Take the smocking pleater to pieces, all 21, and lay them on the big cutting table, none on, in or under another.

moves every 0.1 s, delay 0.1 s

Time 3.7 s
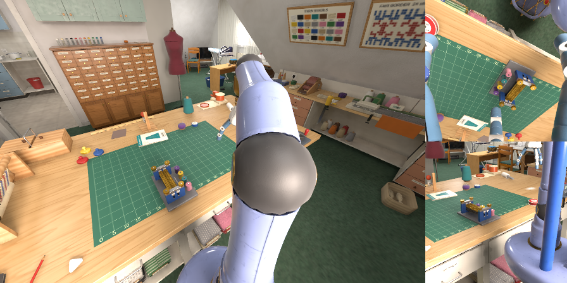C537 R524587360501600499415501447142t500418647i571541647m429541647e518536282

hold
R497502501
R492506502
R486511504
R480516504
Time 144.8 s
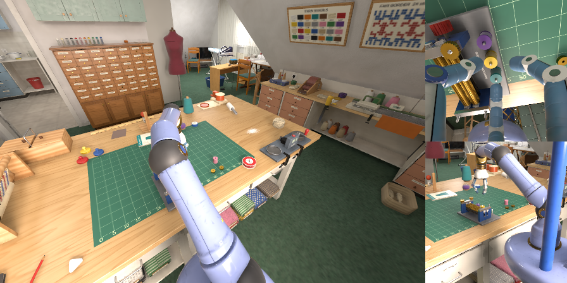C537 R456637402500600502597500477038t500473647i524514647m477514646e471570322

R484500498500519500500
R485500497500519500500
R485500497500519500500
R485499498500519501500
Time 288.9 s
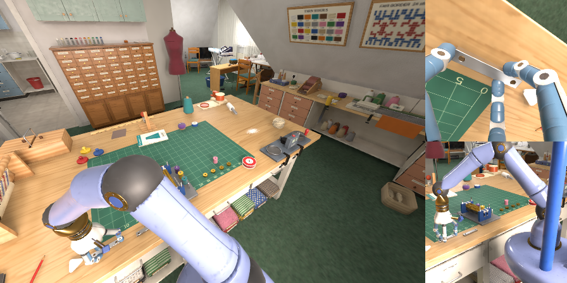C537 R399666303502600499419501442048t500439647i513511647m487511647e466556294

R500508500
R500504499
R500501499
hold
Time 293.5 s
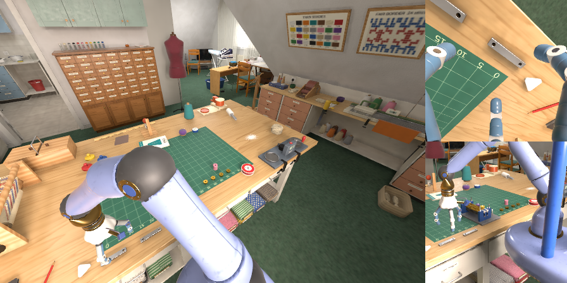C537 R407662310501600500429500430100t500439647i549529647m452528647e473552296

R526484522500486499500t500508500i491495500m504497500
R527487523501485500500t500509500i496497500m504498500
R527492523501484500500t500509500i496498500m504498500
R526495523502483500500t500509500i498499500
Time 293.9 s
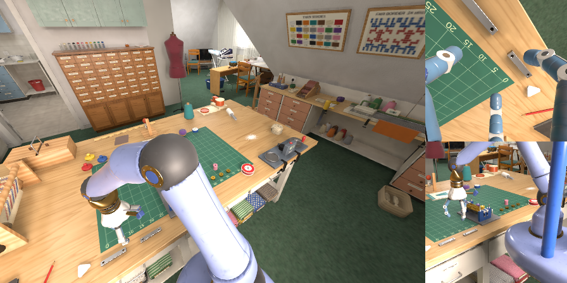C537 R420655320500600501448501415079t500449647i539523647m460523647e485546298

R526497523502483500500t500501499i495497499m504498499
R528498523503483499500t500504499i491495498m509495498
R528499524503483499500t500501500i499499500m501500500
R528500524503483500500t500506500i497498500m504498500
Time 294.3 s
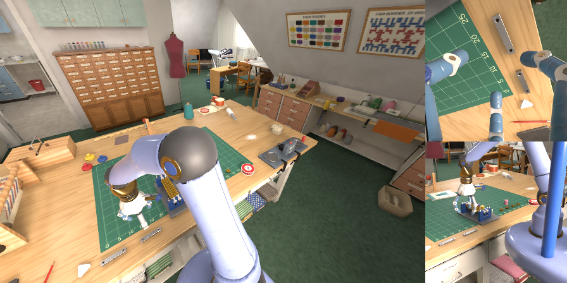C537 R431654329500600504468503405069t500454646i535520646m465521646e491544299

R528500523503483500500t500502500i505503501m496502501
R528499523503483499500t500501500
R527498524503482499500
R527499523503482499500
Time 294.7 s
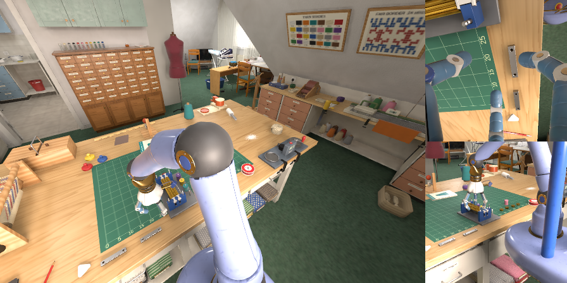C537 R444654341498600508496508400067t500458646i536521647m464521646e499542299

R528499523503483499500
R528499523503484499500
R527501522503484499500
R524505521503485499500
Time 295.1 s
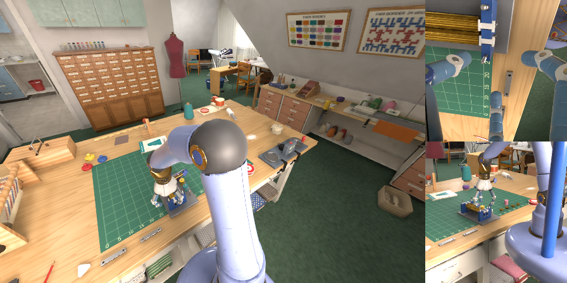C537 R457654351497599511522512403069t500457646i537522647m463521646e505541300

R517513515502489499500
R509520507501495499500
R503520502501498499500
R501516501
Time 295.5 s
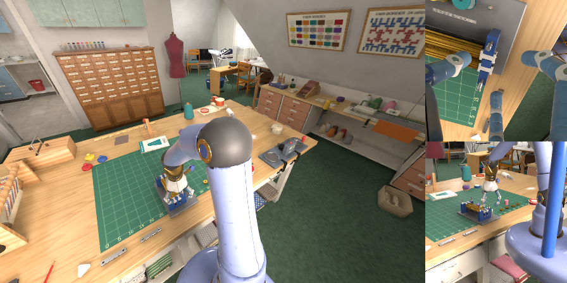C537 R463660356497599513535513407069t500457646i537522647m463521646e505543305

R500511501
R500506500
R500503500
hold
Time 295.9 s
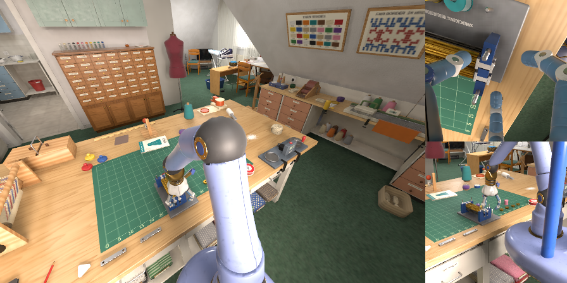C537 R463664357497599513535514407069t500457646i537522647m463521646e504545307

hold
hold
R500502500
R499504500
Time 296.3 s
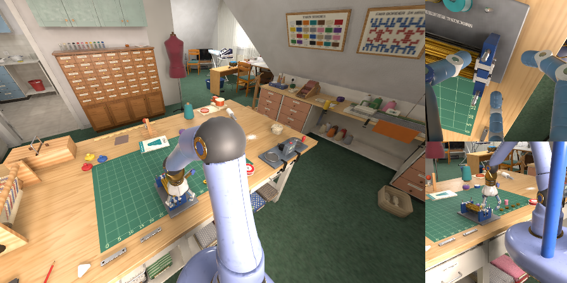C537 R463665357497599514535514407069t500457646i537522647m463521646e504545308

R499505500
R500504500
R500503500
R500503500
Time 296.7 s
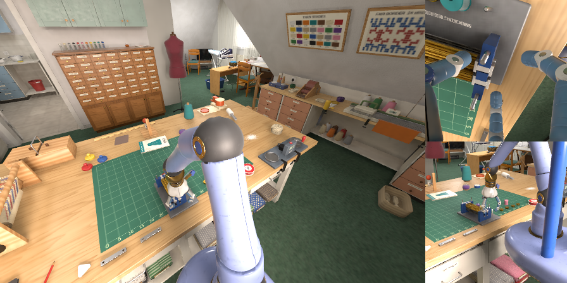C537 R463667357497599513535514407069t500457646i537522647m463521646e503545309

R500503500
hold
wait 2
Rt500505500i496497500m504498500
hold
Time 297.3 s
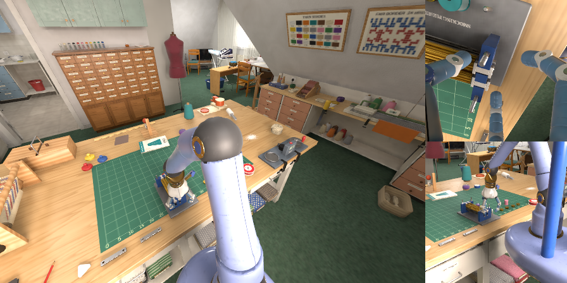C537 R463667357497599514535514407069t500457646i537522647m463521646e503546309

Rt500505500i496497500m504498500
Rt500505500i495498500m504498500
Rt500505500i495498500m504498500
Rt500505500i495498500m504498500
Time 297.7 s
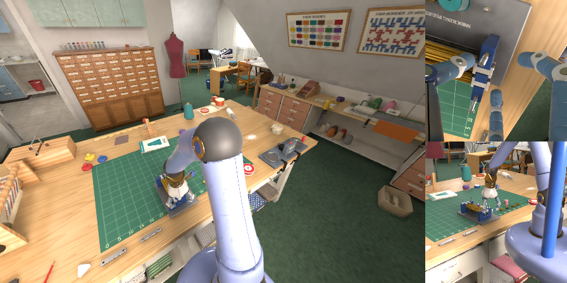C537 R463667357497599514535514407057t500464647i532519647m468519646e503546309

Rt500499500i496497500m504498500
Rt500499500i496497500m504498500
Ri496497500m504498500
Ri495497500m504497500
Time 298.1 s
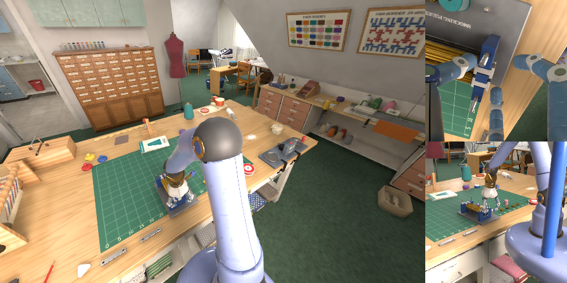C537 R463667357497599514535514407050t500464647i527516647m472516646e503546309

Ri495498500m504497500
Ri495498500m504497500
Ri495497500m504498500
Ri496497500m504498500
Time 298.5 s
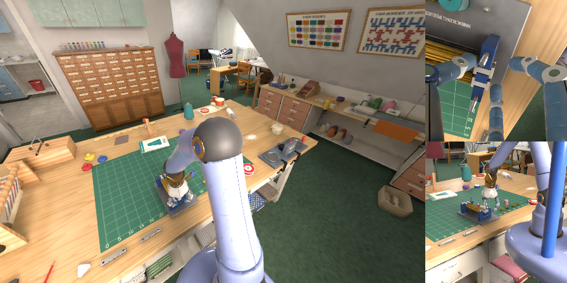C537 R463667357497599514535514407043t500464647i522513647m477513646e503546309

Ri496497500m504498500
Ri495497500m504498500
Rm504498500
Ri495497500m504498500
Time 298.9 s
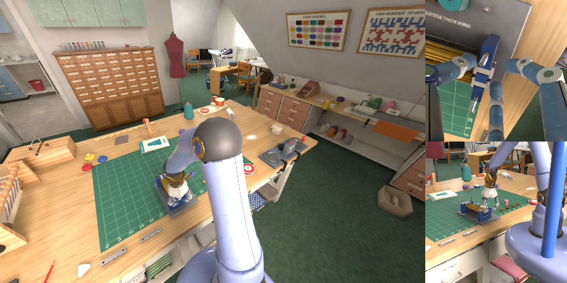C537 R463667357497599514535514407035t500464647i517510647m481511646e503546309

Ri495497500m504498500
Ri495497500m504497500
Ri495497500m504497500
Ri495497500m504497500
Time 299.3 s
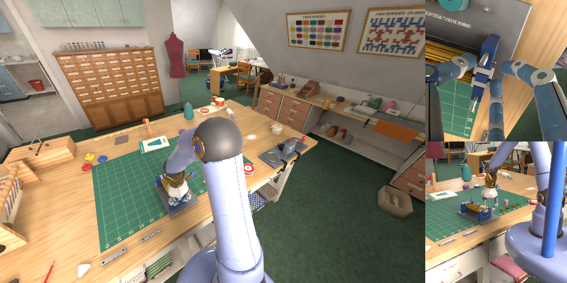C537 R463667357497599514535514407028t500464647i512507647m486508647e503546309

Ri495497500m504498500
Ri495497500m504498500
Ri495497499m504498500
Rm505497500
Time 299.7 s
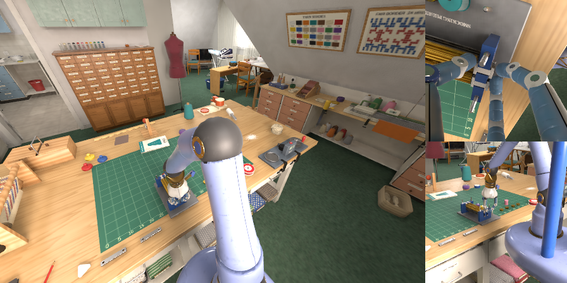C537 R463667357497599514535514407021t500464647i506503647m490506647e503546309

Rt500501500i498499499m501499499
Rt500505499i495497497m505497497
hold
hold
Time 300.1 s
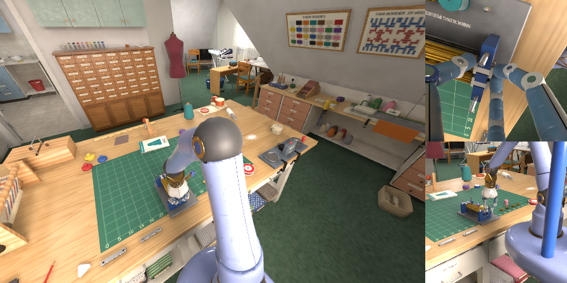C537 R463667357497599514535514407017t500464647i504502646m491505647e503546309

R500500501
R500501502
R499501502
R499500502
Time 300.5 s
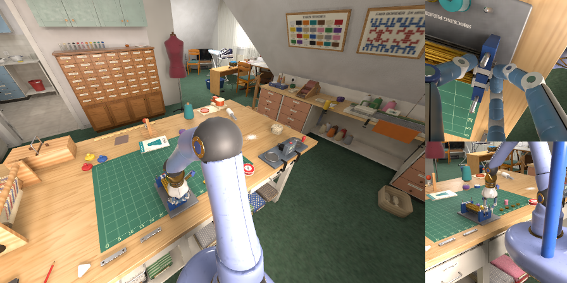C537 R463668357497599514535514407016t500465646i504502646m492505646e503546310

Rt500504499i495497497
Ri494497497m505496497
Rt500504499
hold
R499499501
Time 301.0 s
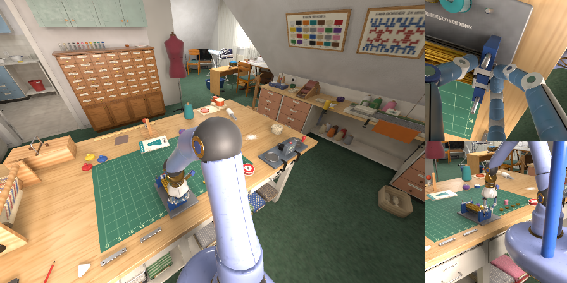C537 R462667358497599514535514407016t500466646i504502647m492506646e503546310

hold
R500498501
R500497501
Rm506496497
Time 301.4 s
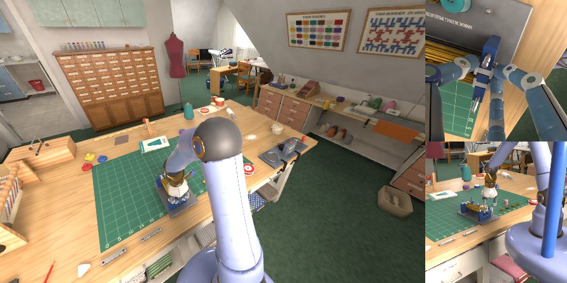C537 R463667358497599513535514407014t500469646i504502647m492505646e503546310

Rt500502500i494496497
Rm506496497
Ri493496497
Rt500502500i493496496m507496497
hold
Ri495497497m505497498
Rt500500499i498499499m502499499
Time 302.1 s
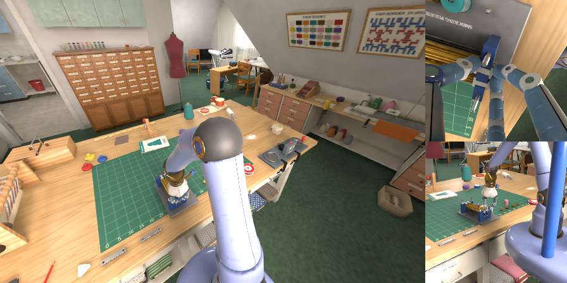C537 R463667358497599513535514407012t500470646i503502647m492505647e503546310

Rt500499500i501500500m499500500
Rt500498500i501501500m499501500
Rt500497500i502501499m498501499
Rt500496500i502501499m497501499
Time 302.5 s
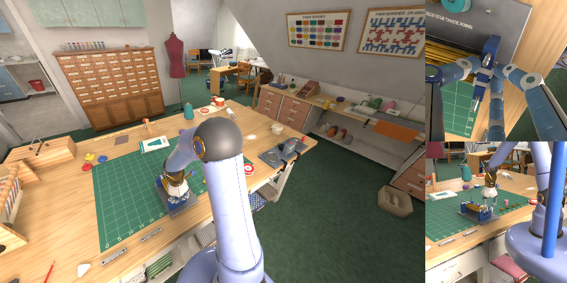C537 R463667358497599513535514407016t500469646i505503647m491507647e503546310

R500500501t500494500i506503499m492503499
Rt500489500i517509499m481509499
Rt500484501i526514499m472514498
Rt500482501i528516500m471515499
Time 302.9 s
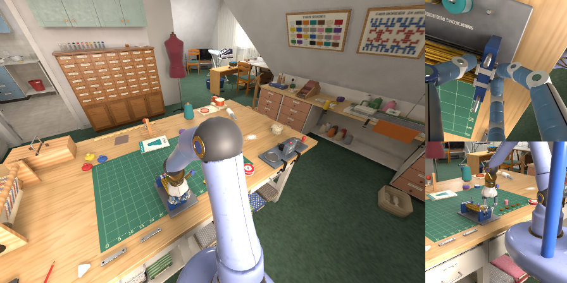C537 R463667358497599514535514407035t500461646i514508646m481512646e503546310

Rt500488501m484509501
Rt500495500i510506501m495503501
Rt500501500m502499501
Rt500504500
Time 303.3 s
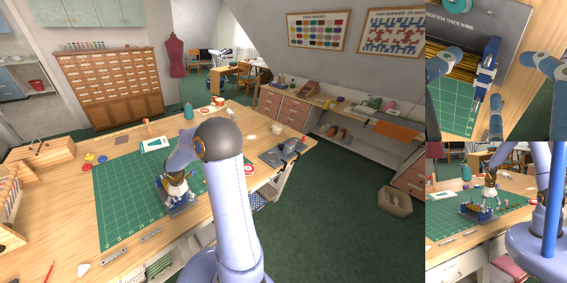C537 R463667358497599514535514407078t500447647i537521646m460523646e503546310

Rt500505500
Rt500505500
Rt500504500
Rt500504500
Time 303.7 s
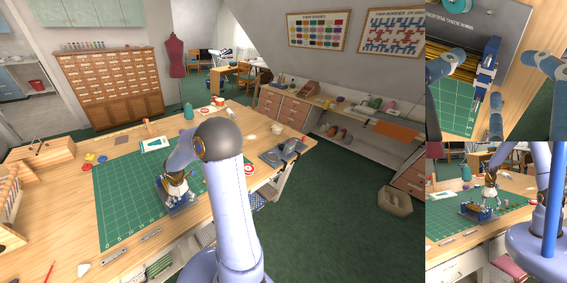C537 R463667358497599514535514407073t500452647i537521647m462521646e503546310

Rt500505500
hold
hold
hold
hold
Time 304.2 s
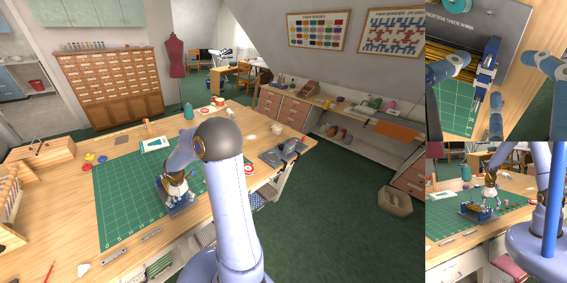C537 R463667358497599514535514407070t500457647i537521647m462521646e503546310

R500501499
R500503499501500501500
R501504499502500501500
R501504499502500501500
hold
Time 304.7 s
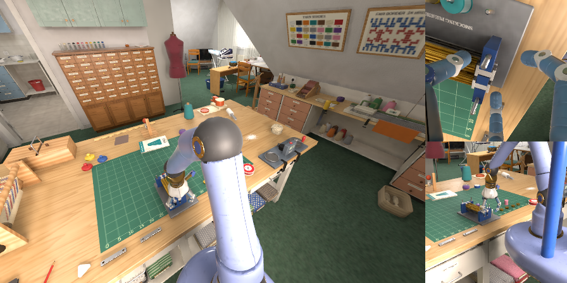C537 R463668358495599516535516408070t500457647i537521647m462521646e503546309

R500500500501500500500
hold
hold
Rt500503500i497499500m502499500
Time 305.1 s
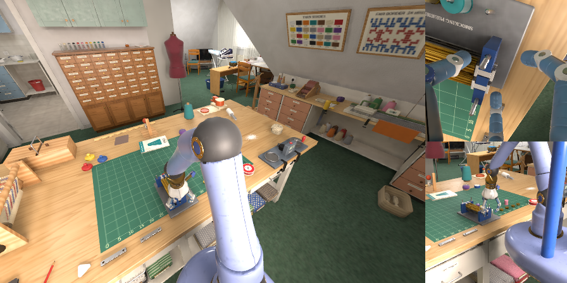C537 R463668358495599516535517408070t500457647i537521647m462521646e502546309

R501500500t500505500i495498500m504498500
Rt500505500i495497500m504498500
R501500500t500505500i495497500m504498500
Rt500506500i495497500m504498500
Rt500506500i495497500m504498500
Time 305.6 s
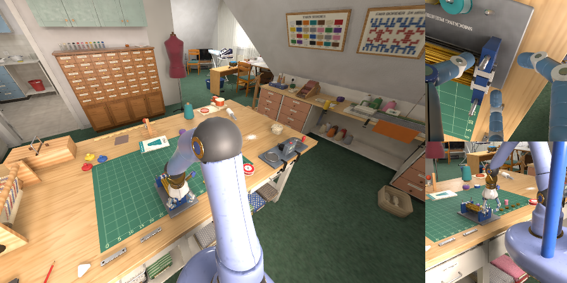C537 R463668358495599516535517408059t500463647i532518647m466519647e502546309

Rt500506500i495497500m504498500
Rt500501500i495497500m504498500
Ri495497499m504498500
Ri495497499m504498500
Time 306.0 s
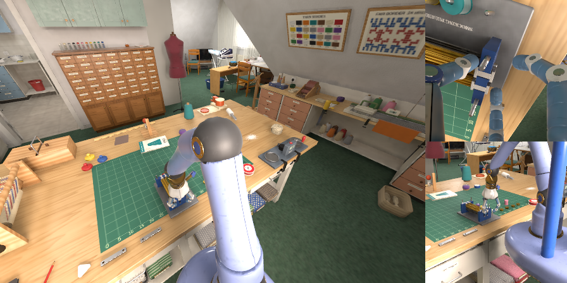C537 R463668358495599516535517408049t500467647i526515647m471517646e502546309

Ri495497500m504498500
Rm504498500
Ri496498500m504498500
Ri496497500m504497500
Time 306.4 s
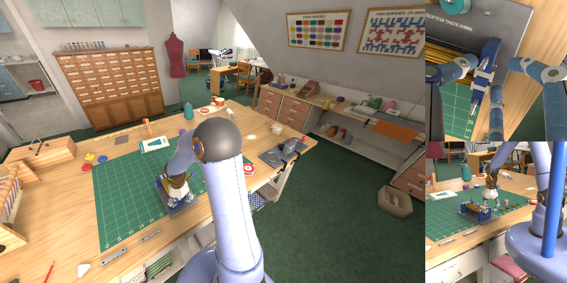C537 R463668358495599516535517408042t500466647i521512647m475515646e502546309

Ri495497500m504497500
Rm504497500
Ri495497500m504498500
Ri495497500m504498500
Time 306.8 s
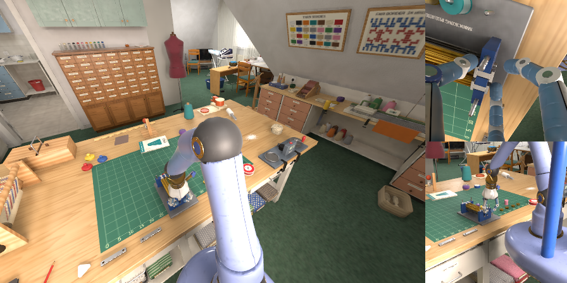C537 R463668358495599516535517408035t500466647i516509647m480511647e502546309

Ri495497500m504498500
Ri495497500m504498500
Ri495497500m504498500
Ri495497500m504498500
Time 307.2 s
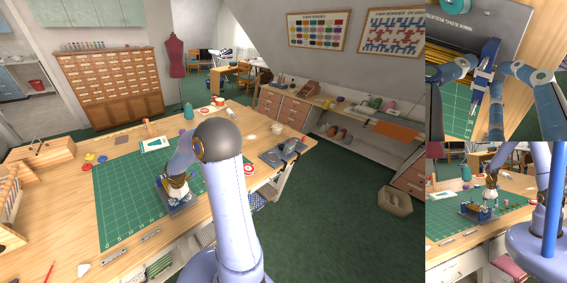C537 R463668358495599516535517408027t500466647i511506647m484509647e502546309

Ri495497500m504497500
Ri495497500m504497500
Rt500503499i497499498m502499499
Rt500506499i496498497m503498498
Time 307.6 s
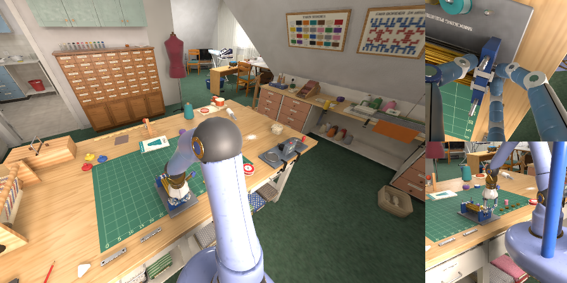C537 R463668358495599516535517408021t500466647i506503647m487508647e502546309

Rt500506498i498498497
Rt500506498i498498498m503497498
Rt500505499i498498499
hold
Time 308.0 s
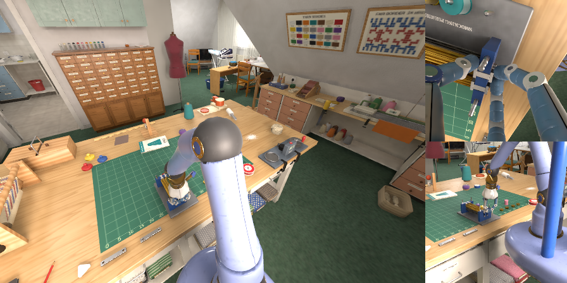C537 R463668358496599516535517408017t500468646i504503645m489507646e502546309

Rt500505499m502497499
Ri497497499
Rt500506498i497497498m502496498
hold
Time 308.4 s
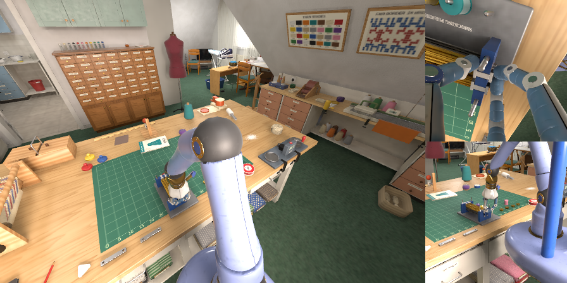C537 R463668358496599516535517408016t500468647i504503646m489507646e502546309

Ri498497498
R499498500
hold
R499498500
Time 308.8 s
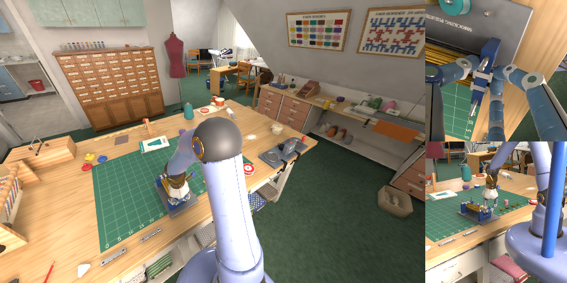C537 R463668358496599516535517408015t500469646i503502645m490506645e503545309

R500498500
hold
R499498500
R499498500
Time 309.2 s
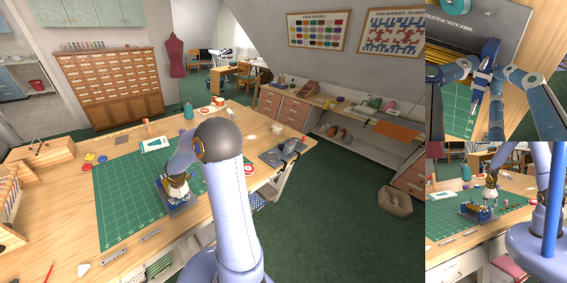C537 R463668358496599516535517408015t500469646i503502645m490506645e503545309

hold
R499498500
hold
Rm502498500
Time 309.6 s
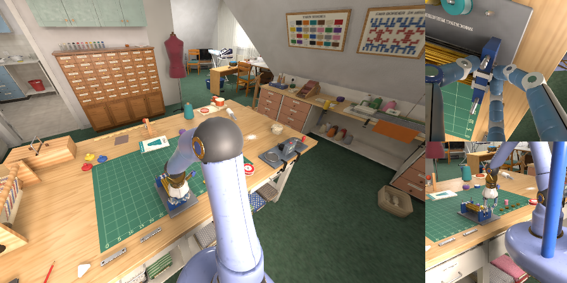C537 R463667358496599516535517408015t500470646i503502645m490506645e503545308

hold
hold
hold
R499501500
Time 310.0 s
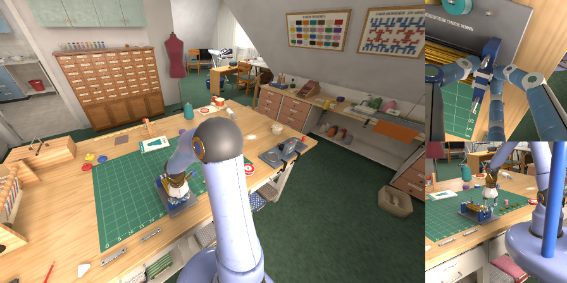C537 R463667358496599516535517408014t500470646i503502645m490506646e503545308

R499502499
R500503499
hold
hold
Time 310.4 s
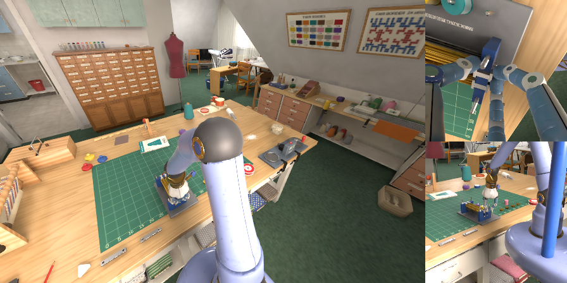C537 R463668358495598517534517408014t500470646i503502645m490506646e503545309

hold
Rt500502499i499498499m501499499
Rt500501500i499500500m501500500
Rt500499500i501501500m499501500
Rt500499500i502501500m498501500
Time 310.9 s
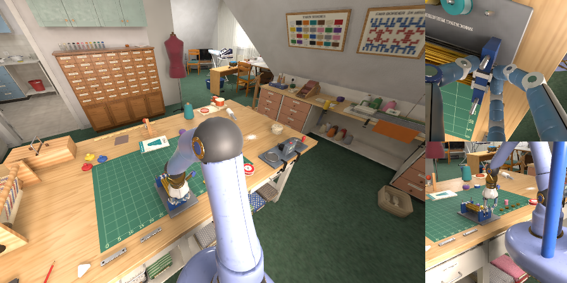C537 R463668358495598517534517408015t500469646i503502645m490507646e503545309

R499501500t500498500i502501500m497501500
Rt500497500i503501500m497501500
Rt500491500i512507501m487507500
Rt500484500i522512501m478511500
